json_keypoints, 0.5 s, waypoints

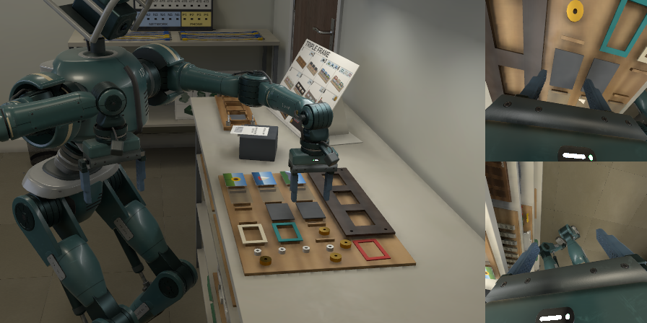R 320 -273 939, 0 0 -100, -44 -90 0, 110. L 617 100 858, 0 0 -100, -76 -65 0, 72. Base. Camera 1156 -1135 1513, -47 79 -39, 85 52 3
{"right": {"points": [320.4, -272.9, 1059.2, 348.6, -214.1, 939.3, 291.8, -331.1, 939.1]}, "left": {"points": [617.6, 100.0, 978.2, 582.0, 70.4, 858.3, 652.2, 130.0, 858.1]}, "base": [0.0, 0.0, 0.000]}

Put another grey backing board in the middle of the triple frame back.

{"right": {"points": [320.2, -272.9, 1059.3, 348.4, -214.0, 939.5, 291.6, -330.9, 939.2]}, "left": {"points": [618.5, 100.7, 958.1, 586.5, 73.8, 838.1, 651.1, 127.6, 838.2]}, "base": [-0.3, 0.0, 0.000]}
